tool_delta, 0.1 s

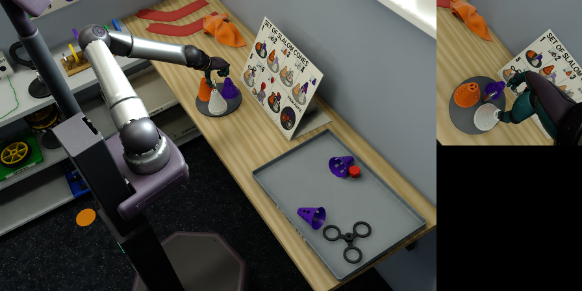R -206 1290 1436, 0 100 0, 68 0 73, 62, tips 15 8 125, 24 86 126, 7 85 125, -10 40 66, -22 39 59. Base. Camera 1434, -12 76 64, 99 16 0

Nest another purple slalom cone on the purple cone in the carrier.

R496481502500499520501t500499500i499501500m500500500r500500500l500501500
